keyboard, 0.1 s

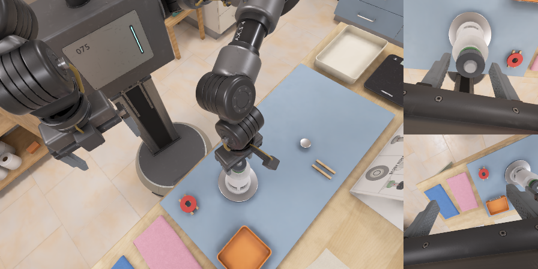R -238 411 196, 0 100 0, 82 0 57, 110. L 23 624 229, 0 100 -1, -80 -1 -60, 64. Base. Camera 840, -11 88 45, 99 12 0

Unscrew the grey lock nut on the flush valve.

L> e3
